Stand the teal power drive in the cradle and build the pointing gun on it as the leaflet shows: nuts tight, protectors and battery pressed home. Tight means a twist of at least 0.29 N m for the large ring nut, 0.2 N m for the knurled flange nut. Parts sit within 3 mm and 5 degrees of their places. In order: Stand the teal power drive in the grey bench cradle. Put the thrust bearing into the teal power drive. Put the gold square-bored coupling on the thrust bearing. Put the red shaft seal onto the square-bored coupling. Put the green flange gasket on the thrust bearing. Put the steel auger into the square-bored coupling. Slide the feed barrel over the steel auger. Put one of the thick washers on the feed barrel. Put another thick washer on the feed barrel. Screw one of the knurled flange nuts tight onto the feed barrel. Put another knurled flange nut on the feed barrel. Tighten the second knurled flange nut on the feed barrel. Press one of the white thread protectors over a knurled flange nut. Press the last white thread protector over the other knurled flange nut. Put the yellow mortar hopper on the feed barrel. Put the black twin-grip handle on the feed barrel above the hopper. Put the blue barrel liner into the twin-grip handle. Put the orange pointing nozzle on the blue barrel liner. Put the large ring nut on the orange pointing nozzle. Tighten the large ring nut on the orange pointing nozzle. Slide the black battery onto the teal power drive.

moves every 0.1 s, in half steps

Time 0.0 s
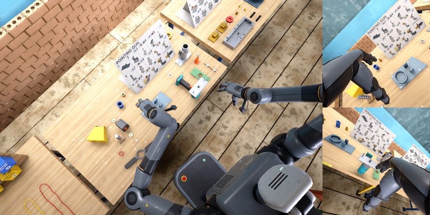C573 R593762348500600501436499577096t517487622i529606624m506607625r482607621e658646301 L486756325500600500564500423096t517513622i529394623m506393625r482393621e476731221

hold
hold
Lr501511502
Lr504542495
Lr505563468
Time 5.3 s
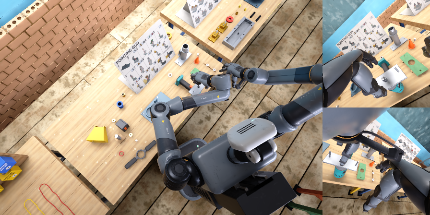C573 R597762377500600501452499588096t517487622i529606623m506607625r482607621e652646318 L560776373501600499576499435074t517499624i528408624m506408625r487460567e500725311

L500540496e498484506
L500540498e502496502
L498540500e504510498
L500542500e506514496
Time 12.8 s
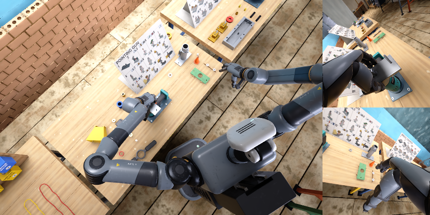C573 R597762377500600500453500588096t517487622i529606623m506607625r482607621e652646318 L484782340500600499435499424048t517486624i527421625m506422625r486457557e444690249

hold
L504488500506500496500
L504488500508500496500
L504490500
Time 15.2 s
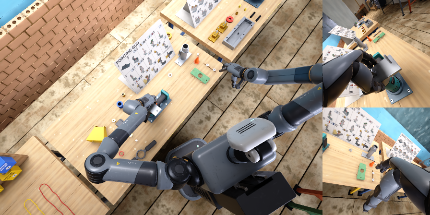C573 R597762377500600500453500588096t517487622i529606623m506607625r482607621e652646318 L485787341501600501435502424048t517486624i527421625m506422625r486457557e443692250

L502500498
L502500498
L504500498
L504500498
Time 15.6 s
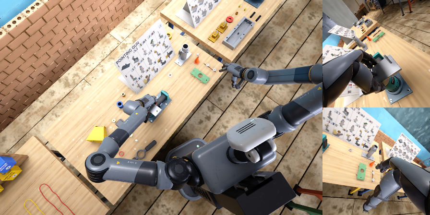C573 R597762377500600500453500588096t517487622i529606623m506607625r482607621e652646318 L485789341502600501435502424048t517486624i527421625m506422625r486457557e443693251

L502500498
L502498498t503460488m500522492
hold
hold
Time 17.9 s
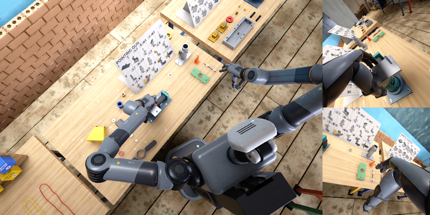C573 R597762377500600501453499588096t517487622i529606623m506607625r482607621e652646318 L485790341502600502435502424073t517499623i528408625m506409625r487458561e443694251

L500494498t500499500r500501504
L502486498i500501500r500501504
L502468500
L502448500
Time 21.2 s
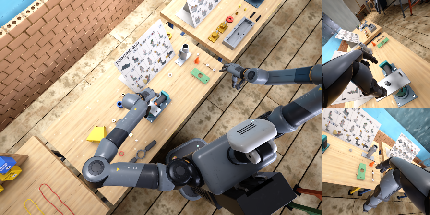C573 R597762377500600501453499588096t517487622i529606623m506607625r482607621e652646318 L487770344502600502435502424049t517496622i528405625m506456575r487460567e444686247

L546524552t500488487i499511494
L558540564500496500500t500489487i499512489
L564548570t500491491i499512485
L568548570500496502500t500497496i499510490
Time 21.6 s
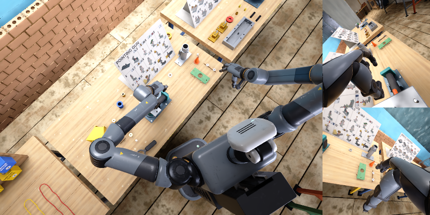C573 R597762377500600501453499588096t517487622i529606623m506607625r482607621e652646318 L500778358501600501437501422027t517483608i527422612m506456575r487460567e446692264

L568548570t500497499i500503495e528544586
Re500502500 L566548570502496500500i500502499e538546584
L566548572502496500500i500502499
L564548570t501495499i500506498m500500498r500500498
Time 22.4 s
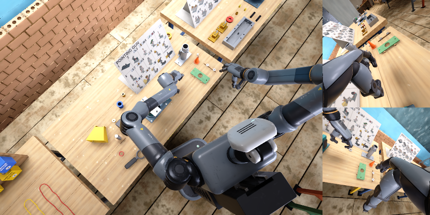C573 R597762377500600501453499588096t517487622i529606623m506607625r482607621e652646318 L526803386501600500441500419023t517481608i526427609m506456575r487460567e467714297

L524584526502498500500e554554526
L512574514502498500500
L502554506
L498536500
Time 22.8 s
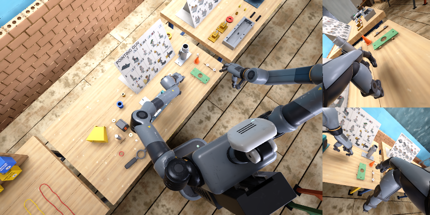C573 R597762377500600501453499588096t517487622i529606623m506607625r482607621e652646318 L529817389501600500442500418023t517481608i526427609m506456575r487460567e477724301

L498516500
hold
hold
hold
B504500500
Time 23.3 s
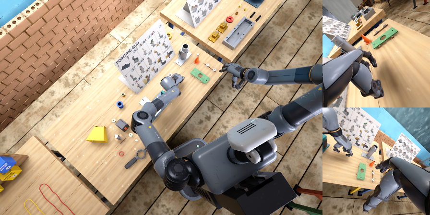C573 R597762377500600501453499588096t517487622i529606623m506607625r482607621e652646318 L529818389501600500442501418023t517481608i526427609m506456575r487460567e477726301

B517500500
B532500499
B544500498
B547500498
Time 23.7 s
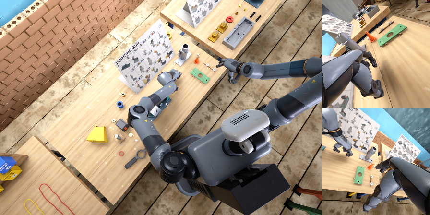C573 R591762387500600501452499588096t517487622i529606623m506607625r482607621e646646329 L523818399500600501443501418023t517481608i526427609m506456575r487460567e471726311

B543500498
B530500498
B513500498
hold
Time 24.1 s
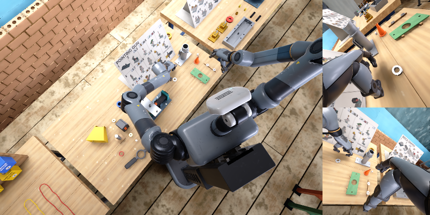C573 R585763401500600500453500588096t517487622i529606623m506607625r482607621e639646340 L516819413501600500442500418023t517481608i526427609m506456575r487460567e465726324

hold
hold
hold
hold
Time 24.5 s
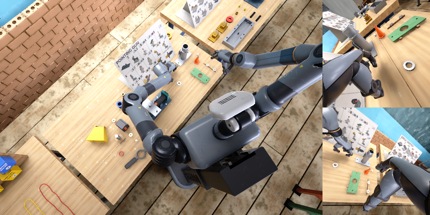C573 R586762399500600501453499588096t517487622i529606623m506607625r482607621e640646340 L517818411500600500442501419023t517481608i526427609m506456575r487460567e465726324

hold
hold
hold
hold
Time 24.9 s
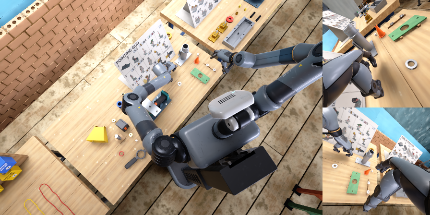C573 R585762399500600501453499588096t517487622i529606623m506607625r482607621e640646340 L517818411500600501442501418023t517481608i526427609m506456575r487460567e465726323

L508496492500504500500
L522490478500510500500
L540480460500518500500
L552474446500524500500
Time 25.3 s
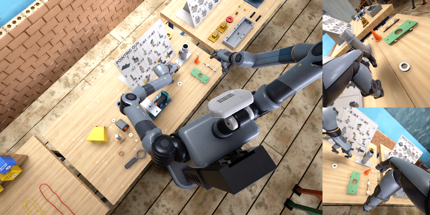C573 R585762399500600500453499588096t517487622i529606623m506607625r482607621e640646340 L521816407500600501436501423023t517481608i526427609m506456575r487460567e463724322

L554474444500524500500
L548482450498522500500
L536502464498516500500
L522524478498510500500
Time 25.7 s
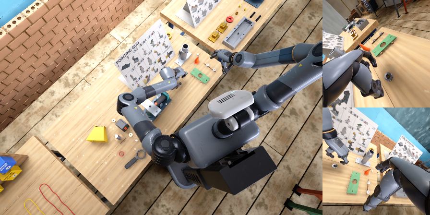C573 R585762399500600501453499588096t517487622i529606623m506607625r482607621e640646340 L532812396500600501425500434023t517481608i526427609m506456575r487460567e461722322

L512530488
L504526496
L500516498
hold
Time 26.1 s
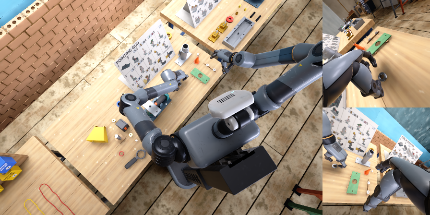C573 R585762399500600501453499588096t517487622i529606623m506607625r482607621e640646340 L533818395500600500424500436023t517481608i526427609m506456575r487460567e463725322

hold
hold
L500508500
L500520500
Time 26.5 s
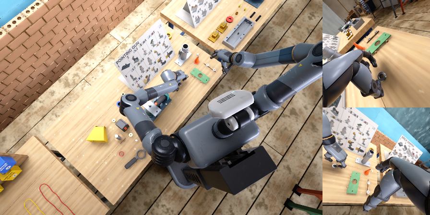C573 R585762399500600501453499588096t517487622i529606623m506607625r482607621e640646340 L533819395500600500424500436023t517481608i526427609m506456575r487460567e463726322

L500528500e514510506
L500532500
L498528502502502500500
L500520500
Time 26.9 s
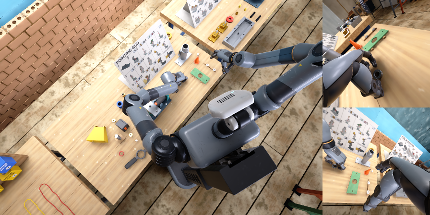C573 R585762399500600501453499588096t517487622i529606623m506607625r482607621e640646340 L533826395500600500423501436023t517481608i526427609m506456575r487460567e466728323

L498510500500500500500
hold
hold
Lt500497500i500502500
Lt500495500i500505500
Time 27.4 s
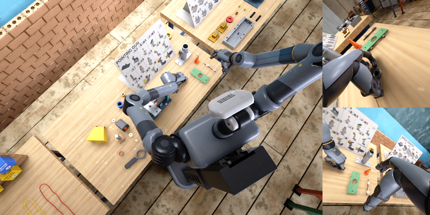C573 R585762399500600501453499588096t517487622i529606623m506607625r482607621e640646340 L533826395500600500423500436021t517480608i526428609m506456575r487460567e467729323

hold
Li500505500
Lt500498500i500504500
Li500504500
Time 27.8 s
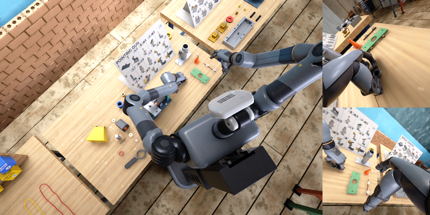C573 R585762399500600501453499588096t517487622i529606623m506607625r482607621e640646340 L533826395500600500423500436014t517476608i526434609m506456575r487460567e467729323

Lt500498500i500504500
Lt500497500i500505500
Lt500500499i500501500
Lt500498499i500502499m500500498r500500498
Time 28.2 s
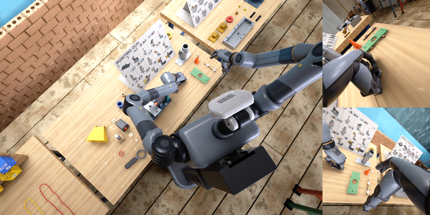C573 R585762399500600501453499588096t517487622i529606623m506607625r482607621e640646340 L533826395500600500423500436013t517475607i526436609m506456575r487460567e466729323

Lt501497499m500500497r500500497
Lt501496499i500504498m500500497r500500497
Lm500500497r500500497
Lt500497499m500500497r500500497
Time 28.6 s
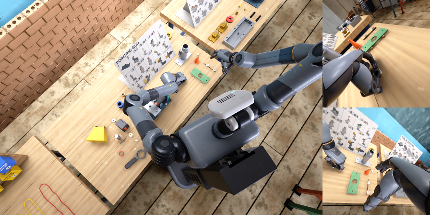C573 R585762399500600501453499588096t517487622i529606623m506607625r482607621e640646340 L533826395500600500423500436011t517474607i526436609m506456571r487460563e466729323

Li500504499m500500497r500500497
L500498500m500500497r500500497
L500486500
L500468500m500500497r500499498
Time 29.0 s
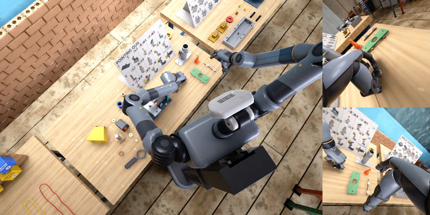C573 R585762399500600501453499588096t517487622i529606623m506607625r482607621e640646340 L533824395500600500423500436011t517473607i526435609m506456568r487459559e466728323

L500440500
L500418498502500502500
L500406498
L502406498
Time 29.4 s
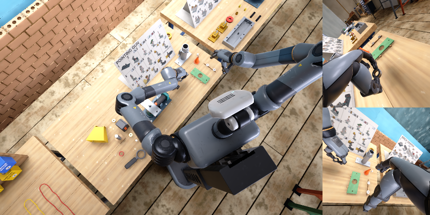C573 R585762399500600501453499588096t517487622i529606623m506607625r482607621e640646340 L533806395499600502423501436011t517473607i526435609m506456566r487459558e459720321

L502416500500500502500
L502430500e486448502
L500450500
L500468500500500500500
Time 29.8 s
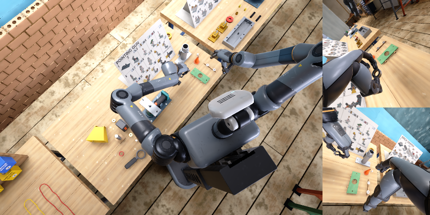C573 R585762399500600501453499588096t517487622i529606623m506607625r482607621e639646340 L533793395498600502423500436011t517473607i526435609m506456566r487459558e456710321

L500484500
hold
hold
L500500500
B500500501
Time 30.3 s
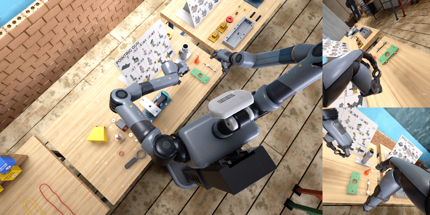C573 R585762399500600501453499588096t517487622i529606623m506607625r482607621e639646340 L533791395498600502423500436011t517473607i526435609m506456566r487459558e455709321

B495500511
B488500528
R498498496 B481499546
L498496494 B477499556
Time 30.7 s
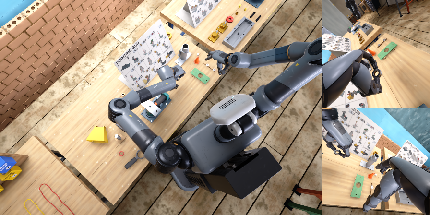C573 R576762396500600500444499583096t517487622i529606623m506607625r482607621e637646341 L525792387498600502429500429011t517473607i526435609m506456566r487459558e455709309

B477499554
B482499542
B490500524
hold
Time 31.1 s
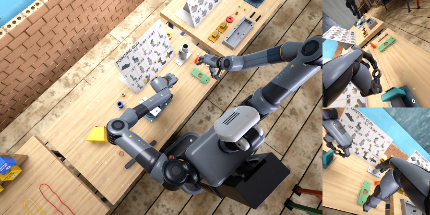C573 R566762390500600501436499576096t517487622i529606623m506607625r482607621e631646344 L516791375498600502438500422011t517473607i526435609m506456566r487459558e455709288

R502504506 L502502506
hold
R500498498
hold
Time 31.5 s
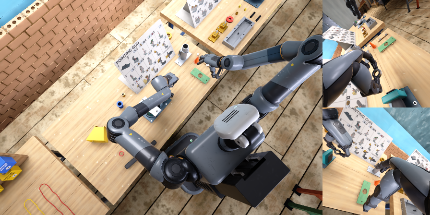C573 R567762391500600500436499577096t517487622i529606623m506607625r482607621e632646344 L517791376498600502437500422011t517473607i526435609m506456566r487459558e455709289

L500500498
hold
hold
hold
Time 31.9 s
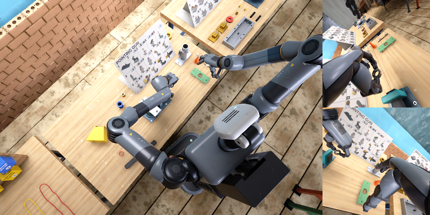C573 R567762391500600500436499577096t517487622i529606623m506607625r482607621e632646344 L517792377498600502437500422011t517473607i526435609m506456566r487459558e455709289

hold
L490494488500504500500
L478488476500508500500
L462480460500516500500t502498500i500505498m500499499r500499500
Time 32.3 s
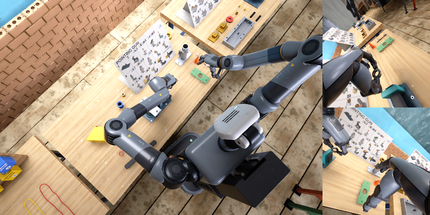C573 R567762391500600500436499577096t517487622i529606623m506607625r482607621e632646344 L514790373498600502434500425011t517473607i526435609m506456566r487459558e453707287

L448472446500522500500
L438466434500524500500
L434464428498526500500
L434464428498528500500
